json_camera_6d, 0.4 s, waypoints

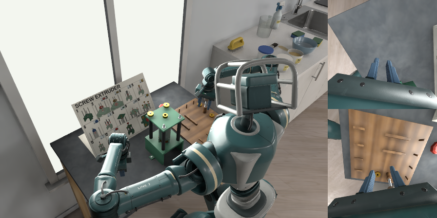R 221 -17 1450, -3 73 68, -89 -33 32, 42. L -185 277 1176, -3 73 69, -13 -68 72, 22. Base. Camera 1090, 2 -73 -68
{"right": {"position": [0.221, -0.017, 1.450], "rotation": [-0.457, 0.597, -0.659, -0.889, -0.331, 0.316], "gripper": 0.042}, "left": {"position": [-0.185, 0.277, 1.176], "rotation": [-0.991, 0.070, -0.115, -0.131, -0.685, 0.717], "gripper": 0.022}, "base": [0.000, 0.000, 0.000]}

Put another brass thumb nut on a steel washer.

{"right": {"position": [0.266, -0.001, 1.506], "rotation": [0.095, 0.685, -0.722, -0.995, 0.046, -0.087], "gripper": 0.042}, "left": {"position": [-0.185, 0.277, 1.176], "rotation": [-0.991, 0.069, -0.116, -0.131, -0.684, 0.717], "gripper": 0.022}, "base": [0.000, 0.000, 0.000]}
